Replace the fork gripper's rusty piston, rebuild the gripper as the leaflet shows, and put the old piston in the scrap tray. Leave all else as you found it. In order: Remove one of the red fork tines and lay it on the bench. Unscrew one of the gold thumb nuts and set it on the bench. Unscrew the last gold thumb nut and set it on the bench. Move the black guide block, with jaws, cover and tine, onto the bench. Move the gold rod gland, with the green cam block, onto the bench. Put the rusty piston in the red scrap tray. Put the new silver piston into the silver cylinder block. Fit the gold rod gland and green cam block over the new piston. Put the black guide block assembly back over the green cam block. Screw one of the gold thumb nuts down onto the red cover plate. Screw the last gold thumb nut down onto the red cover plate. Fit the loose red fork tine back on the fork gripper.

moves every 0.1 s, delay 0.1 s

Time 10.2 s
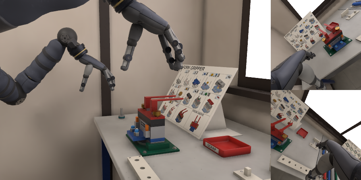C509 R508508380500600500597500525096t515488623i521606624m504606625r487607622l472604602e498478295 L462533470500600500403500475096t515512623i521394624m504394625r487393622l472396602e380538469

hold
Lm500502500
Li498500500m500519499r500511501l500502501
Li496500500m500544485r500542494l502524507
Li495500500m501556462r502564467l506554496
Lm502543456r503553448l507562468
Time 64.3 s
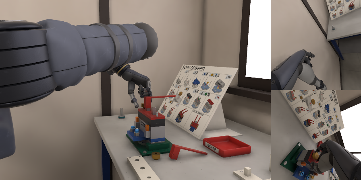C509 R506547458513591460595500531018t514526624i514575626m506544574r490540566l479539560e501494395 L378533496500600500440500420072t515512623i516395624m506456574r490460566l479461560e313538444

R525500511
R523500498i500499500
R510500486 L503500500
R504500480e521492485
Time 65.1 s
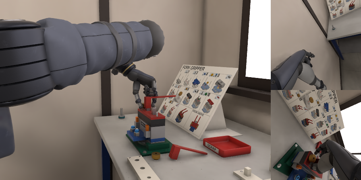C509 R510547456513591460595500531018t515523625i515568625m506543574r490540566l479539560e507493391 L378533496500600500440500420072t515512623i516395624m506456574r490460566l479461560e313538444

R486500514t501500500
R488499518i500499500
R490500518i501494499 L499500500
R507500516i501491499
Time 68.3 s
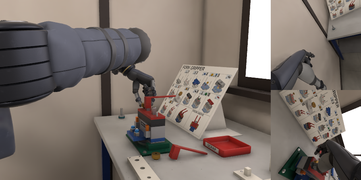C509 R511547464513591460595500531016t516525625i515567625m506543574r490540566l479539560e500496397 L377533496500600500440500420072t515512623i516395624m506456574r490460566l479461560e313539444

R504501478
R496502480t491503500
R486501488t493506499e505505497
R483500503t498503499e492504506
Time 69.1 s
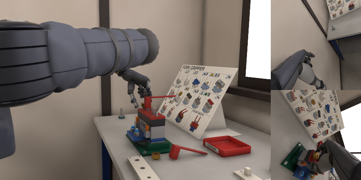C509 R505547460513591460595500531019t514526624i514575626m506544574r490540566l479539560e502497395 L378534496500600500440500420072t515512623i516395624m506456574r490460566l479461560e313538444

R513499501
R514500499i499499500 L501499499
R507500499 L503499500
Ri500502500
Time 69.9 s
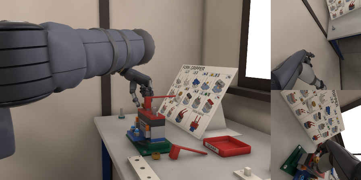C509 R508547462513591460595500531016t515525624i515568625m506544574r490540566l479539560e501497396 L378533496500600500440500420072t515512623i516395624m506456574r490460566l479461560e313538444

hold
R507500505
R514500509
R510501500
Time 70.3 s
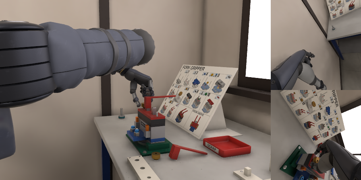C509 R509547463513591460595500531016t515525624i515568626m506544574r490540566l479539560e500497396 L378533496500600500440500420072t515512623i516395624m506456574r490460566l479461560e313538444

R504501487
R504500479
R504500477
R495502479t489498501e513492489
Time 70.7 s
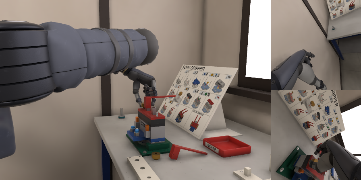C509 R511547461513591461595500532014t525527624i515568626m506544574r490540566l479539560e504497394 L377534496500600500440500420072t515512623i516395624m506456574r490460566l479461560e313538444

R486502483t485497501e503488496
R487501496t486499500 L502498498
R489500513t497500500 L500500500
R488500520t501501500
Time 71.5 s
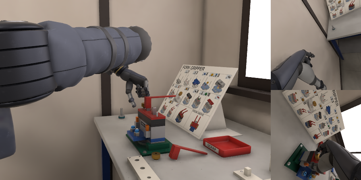C509 R504547462511591459596500527016t514525624i515569625m506543574r490540566l479539560e498496398 L377533496500600500440500420072t515512623i516395624m506456574r490460566l479461560e313538444

R511499488500516500500t501504500
R506500490500510500500t500505500 L501500500
Rt500505500
Rt500503499i500496499r500500499
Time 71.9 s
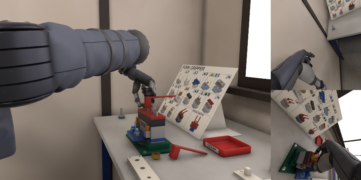C509 R509547458502591458600500506014t515527625i515567625m506543574r490540566l479539560e498497398 L378533496500600500440500420072t515512623i516395624m506456574r490460566l479461560e313538444

Rt501513496i502487496m500500498r500500498l500500498
Rt502523492i503477492m500500497r500500497l501500497
Rt503530488i505473489m500500497r500500497
Rm500500497r500500497l501501497
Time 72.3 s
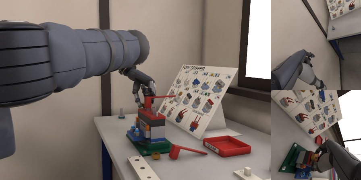C509 R509547458502591458600500506010t516529624i515563624m506544572r490540564l479539558e498498398 L378533496500600500440500420072t515512623i516395624m506456574r490460566l479461560e313538444

R500500500500499500500t503530488m500500497r500500497
R500499500500492500500m500500497r500500497l500500498
R500498499500484500500i505474489m500500497r500500497l500500498
R500498499501481500500i505473489m500500497l500500498
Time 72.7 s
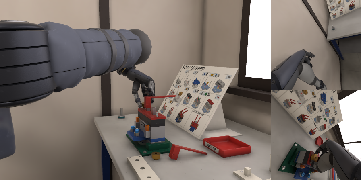C509 R509547458506590458599500514009t517530624i515563624m506544569r490540561l479540555e499497397 L378533496500600500440500420072t515512623i516395624m506456574r490460566l479461560e313538444

R500498500501480500500t500529488m500500497r500501497l500501498
R499497500500480500500
R499497501500480500500t496528489i505472487m500500497l500501498
R500497501501480500500
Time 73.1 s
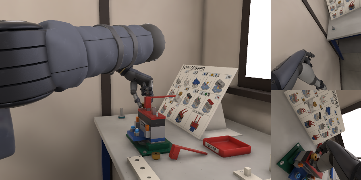C509 R509546458517590461591501542008t522531623i515565625m506544565r490541558l479540553e507495392 L378533496500600500440500420072t515512623i516395624m506456574r490460566l479461560e313538444

R500497501501481500500t492526490i506471487m500501498r499501499
R499497502501487499500
L499500500
Rr500501499l500501499
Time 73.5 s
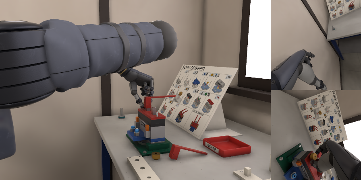C509 R509547457525590465581500559007t518532623i515563625m506544563r490541557l478541551e513494387 L378533495500600500440500420072t515512623i516395624m506456574r490460566l479461560e313538444

Rt504525490
hold
R498497501t507525490r500501499 L501500500
R498492501
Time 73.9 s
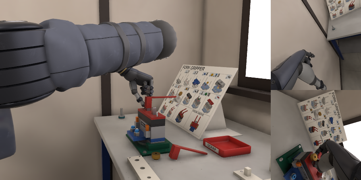C509 R509546458526591466580500560006t511532623i515562624m506545563r490542556l478542551e513493387 L378533495500600500440500420072t515512623i516395624m506456574r490460566l479461560e313539444

R497486502
R490487506e492492505
R483495510t506523492i504477491e486495510
R478512514t506515496i503485495m500501499
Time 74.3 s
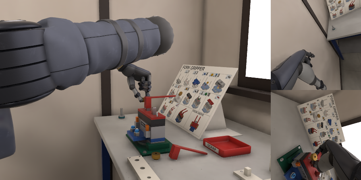C509 R507542459526591467580500560006t512532623i515562624m506545563r490543556l478542551e511491388 L378533496500600500440500420072t515512623i516395624m506456574r490460566l479461560e313538444

R476528515500499500500t505509498i502490497
R478538514
R482540512t501511497e485533512
R483541510t501513497i502488497e484541511 Le500500500
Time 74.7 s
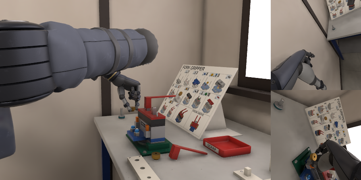C509 R497552465526591467579500561009t515530624i516562624m506545562r490543555l478542550e503497395 L378533496500600500440500420072t515512623i516395624m506456574r490460566l479461560e313538444

R483540510m500500501e481536511
R486531508e484524507
R491521505500499500500t501514495i501486495e490517503
R496511502t501513496i501488496e496510500
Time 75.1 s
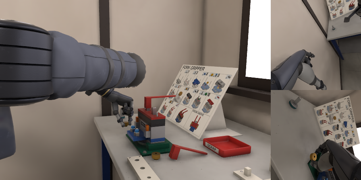C509 R490569470526591466579500561008t515531624i516562625m506545563r490543555l478542550e495512399 L378533496500600500440500420072t515512623i516395624m506456574r490460566l479461560e313538445

hold
hold
R500499500
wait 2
R500503500
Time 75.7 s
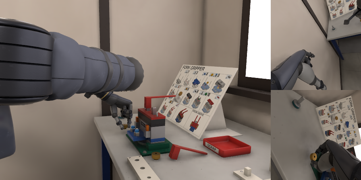C509 R489571470526591467579500562008t515531624i516562625m506545563r490543555l478542550e494514400 L378533496500600500440500420072t515512623i516395624m506456574r490460566l479461560e313538444

R500508499
R500510499
R500509499t501509497i501491497
R500506499t500503499i500497499e499507500
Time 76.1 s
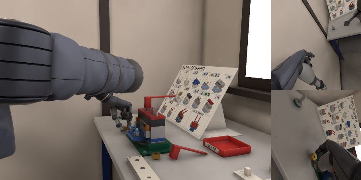C509 R489574470526591467579500562008t515531624i516562625m506545563r490543555l478542550e494516399 L378533496500600500440500420072t515512623i516395624m506456574r490460566l479461560e313538444

R500503499t500499500i500501500e500506499
Rt500498500i500502500
Rt500497500i500503500
Rt500496500i500504500
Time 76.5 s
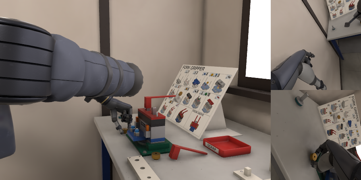C509 R489576470526591467579500562011t515529624i515564625m506546563r490543555l478542550e494518399 L378533496500600500440500420072t515512623i516395624m506456574r490460566l479461560e313538444

Rt500492500i500508500m500498504r500498504l500498504
Rm500499506r500499503l500499503
Rm500500506r500498507l501498506
R500498500m500500506r500499504l501499503
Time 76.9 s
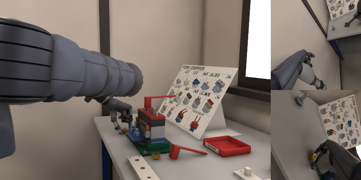C509 R489576470526591467579500562020t515522624i515571625m506544566r490541558l478540553e494518399 L378533496500600500440500420072t515512623i516395624m506456574r490460566l479461560e313538444

R500490500m500499505l500500502
R500481499501501500500m500499504r500500502l500500502
R504472495503502501500r500500502
R508466491505503503500r500500502
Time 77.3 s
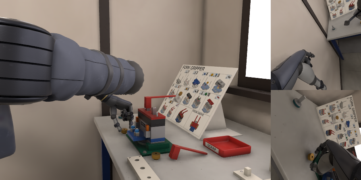C509 R489572470526591467579500561023t515520624i515573625m506543573r490540562l478540556e494516399 L378533496500600500440500420072t515512623i516395624m506456574r490460566l479461560e313538444

R512463487507504504500m500500501r500500502l500500502
R514461484509505505500r500500502e530481483
R514460483509505505500e530475480
R514460483509505505500e528470477
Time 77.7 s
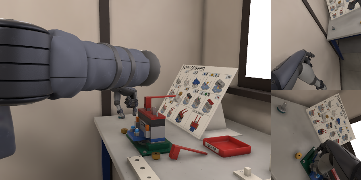C509 R494556465519595476583498556023t515520624i515573625m506543574r490540565l478540559e506509393 L378533496500600500440500420072t515512623i516395624m506456574r490460566l479461560e313538445

R516461482510506506500l501499500e526467476
R517464479511506507500e527476472
R519468478512507507500e528488468
R520475476513508507500e527496466
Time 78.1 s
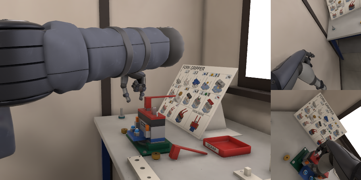C509 R500539457509599491587497549023t515520624i515573625m506543574r490540566l479539559e518497382 L378533496500600500440500420072t515512623i516395624m506456574r490460566l479461560e313538444

R520485476513507507500e526501464
R520495476513507507500
R519508477513507507500
R518518479512507507500
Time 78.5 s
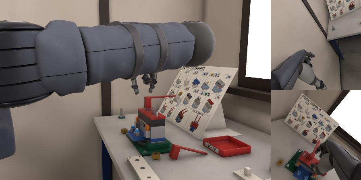C509 R508532448499599511592497538023t515520624i515573625m506543574r490540566l479539559e530497366 L378533496500600500440500420072t515512623i516395624m506456574r490460566l479461560e313538444

R513519484508505505500
R508515491505503503500
R503508496
hold
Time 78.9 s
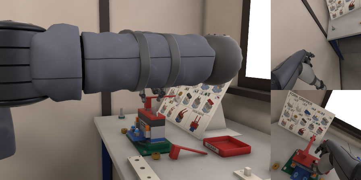C509 R514539441492597524595500531023t515520624i515573625m506543574r490540566l479539559e536505354 L378533496500600500440500420072t515512623i516395624m506456574r490460566l479461560e313538444

hold
hold
Rt500499501i500502501m500500501
Rt500492502i500510502m499500509r500499505l500500501
Rt500481501i501521501m498513533r499501525l501498514
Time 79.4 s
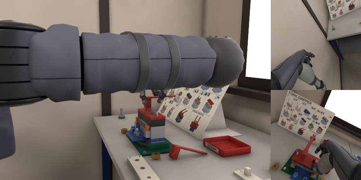C509 R514540441492597525595500531024t515520624i515574626m506543575r490540566l479539559e537505353 L378533496500600500440500420072t515512623i516395624m506456574r490460566l479461560e313538444

Rt500473499i503524499m497542547r496527550l499510538
Rt501475497i502522497m498555540r496553551l493541547
Ri505514498m499546519r498564530l491562530
Rm501528503r501538508l494553508
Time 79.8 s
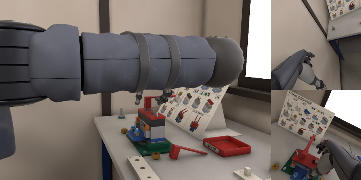C509 R514540441492597525595500531088t515492624i518602625m503587625r486574622l476560606e537505353 L378533496500600500440500420072t515512623i516395624m506456574r490460566l479461560e313538444

Rm501513500r501519498l498530494
Rr500508498l501511495
Rl500505497
R500501500t500510502i500496501m500496500r500498499l501497502
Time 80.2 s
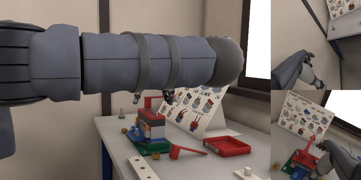C509 R514540441492597525595500531096t515488623i521604625m504606626r487605622l472602603e537505353 L378533496500600500440500420072t515512623i516395624m506456574r490460566l479461560e313538444

R499508502t500517502i500488501m500488500r500489500l500491504
R498516504r500488500l500490504
R498524507t499506500i500493499m500489500r500488500l500492503
R497529508t499503500i500500499m500496500r500495500l500493502e497513506
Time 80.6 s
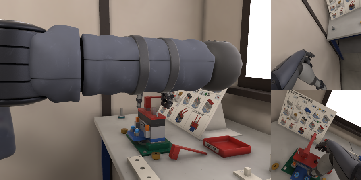C509 R514545442492597525595500531075t516503625i521592626m504595626r487595622l472592608e536507354 L378533496500600500440500420072t515512623i516395624m506456574r490460566l479461560e313538444

R497526507t500504500i500497500m500496500r500495500l500491501e497509506
R498519505i500496500m500496500r500495500
R499511502m500495500l500495500
Rt500503500i500497500m500495500r500495500l500495500
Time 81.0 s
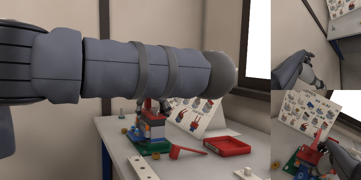C509 R513554445492597524595500531069t515506625i521590626m504590626r487589622l472583609e535512356 L378533496500600500440500420072t515512623i516395624m506456574r490460566l479461560e313538444

Ri500496500m500495500r500495500l500495500
R500499500t500502500i500496500m500495500r500495500l500495500
Rt500503500i500496500m500495500r500495500l500495500
Ri500496500m500495500r500495500l500499500
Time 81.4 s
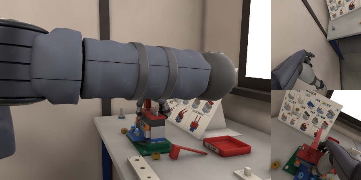C509 R513555445492597525595500531060t515509625i521585626m504583626r487582622l472578609e535512356 L378533496500600500440500420072t515512623i516395624m506456574r490460566l479461560e313538444

Rt500503500i500496500m500494500r500495500
Rt500504500i500495500m499494500r500495500
Ri500495500m499494500r500498500
Rt500504500i500495500m500499500r500501500
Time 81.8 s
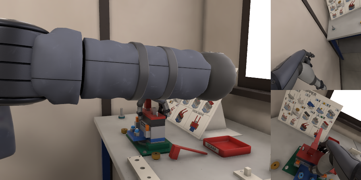C509 R513555445492597525595500531050t515513625i521580626m504578626r487577622l472578609e535512356 L378533496500600500440500420072t515512623i516395624m506456574r490460566l479461560e313538444

Rt500505500i500494500m500500499r500501500
Rt500501500i500499500m500498499r500499500
Rt501514497i500492498m500493498l500499500
Rt502529493i499484497m500489498r500496499l500498500
R500498500t503540487i499478494m500486496r500494499l500497500
R500496500500498500500t503538488i499479495
R500493500t503539487i500477494m501485496l501497500
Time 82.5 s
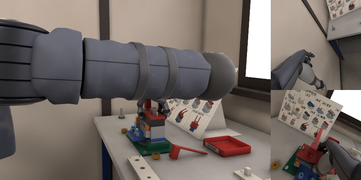C509 R513555445492597525595500531045t515517624i521576625m504577626r487577622l472577609e535512356 L378533496500600500440500420072t515512623i516395624m506456574r490460566l479461560e313538444

R500490500r501495499l501497500
R500486500r501495499
R500482499
R500477499
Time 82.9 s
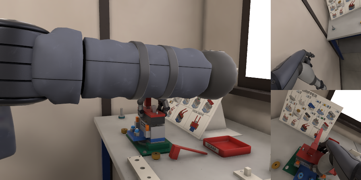C509 R513552445492597524595500532044t516517625i521576625m504576625r487576621l472575609e535511356 L378533496500600500440500420072t515512623i516395624m506456574r490460566l479461560e313538444

R500475499
R500476499
R499480500
R499485500
